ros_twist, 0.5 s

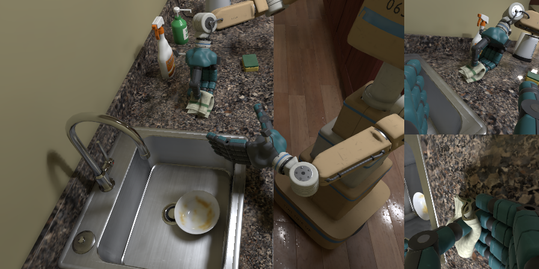R 557 -455 925, 41 30 -86, -69 -52 -50, 4, tips 0 -13 178, 43 17 182, 14 17 182, -14 17 182, -43 17 182. L 591 -168 991, 0 -99 -11, -97 -2 23, 156, tips 0 97 180, 43 -93 183, 14 -93 183, -14 -93 183, -43 -93 183. Camera 974 258 1650, -32 -56 -77, -81 58 -8

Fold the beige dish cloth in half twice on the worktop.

right_twist: {linear: {x: -0.009, y: -0.006, z: -0.006}, angular: {x: 0.00, y: 0.00, z: 0.00}}
right_gripper: {position: 0.000}
right_thumb: {thumb_x: 0.000, thumb_y: 0.000, thumb_z: 0.000}
right_index: {index_x: 0.000, index_y: 0.000, index_z: 0.000}
right_middle: {middle_x: 0.000, middle_y: 0.000, middle_z: 0.000}
right_ring: {ring_x: 0.000, ring_y: 0.000, ring_z: 0.000}
right_little: {little_x: 0.000, little_y: 0.000, little_z: 0.000}
left_twist: {linear: {x: 0.000, y: 0.000, z: 0.000}, angular: {x: 0.00, y: 0.00, z: 0.00}}
left_gripper: {position: 0.156}
left_thumb: {thumb_x: 0.000, thumb_y: 0.000, thumb_z: 0.000}
left_index: {index_x: 0.000, index_y: 0.000, index_z: 0.000}
left_middle: {middle_x: 0.000, middle_y: 0.000, middle_z: 0.000}
left_ring: {ring_x: 0.000, ring_y: 0.000, ring_z: 0.000}
left_little: {little_x: 0.000, little_y: 0.000, little_z: 0.000}
